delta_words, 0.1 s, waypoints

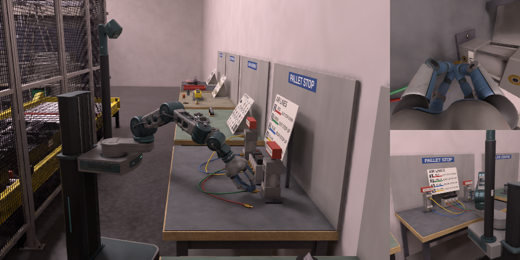R 260 616 1434, 62 78 -10, 43 -44 -79, 6, tips 0 -15 157, 8 0 157, 0 10 158, -10 0 158. Base. Camera 670, 0 24 97, 100 -1 0

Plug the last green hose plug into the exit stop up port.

R right 10 away 2 tipaway 0 close 6t500515492i478500486m500475484r525500484 B500500500
